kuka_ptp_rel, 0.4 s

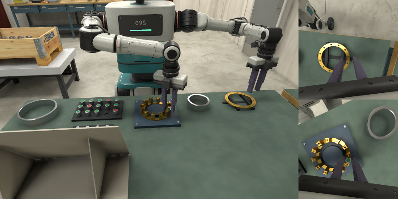R joints 91 -8 -98 78 -87 83 -66, 396 115 911, 0 0 -100, 48 88 0, 29. L joints 122 110 -116 110 82 -97 19, 277 546 928, 0 0 -100, -28 96 0, 34. Torso joints 382. Base. Camera 1078 24 1405, -84 1 -55, 2 100 -2

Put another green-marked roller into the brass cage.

R: PTP_REL {A1 3.47, A2 6.78, A3 2.55, A4 7.99, A5 2.18, A6 2.47, A7 3.96}
L: PTP_REL {A1 0.01, A2 -0.02, A3 0.02, A4 0.04, A5 0.01, A6 -0.04, A7 0.06}
